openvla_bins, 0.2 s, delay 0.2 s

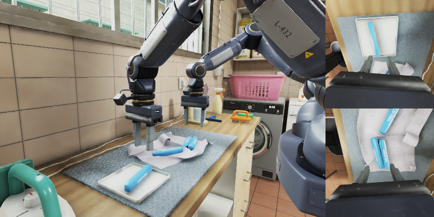R 136 63 853, -1 98 17, -90 -8 43, 60. L -57 106 590, 0 98 17, -75 -12 65, 42. Base. Camera 305, 1 -99 -17

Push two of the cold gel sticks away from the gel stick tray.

123 148 129 128 113 125 172 134 128 153 128 145 131 97 128 128 128
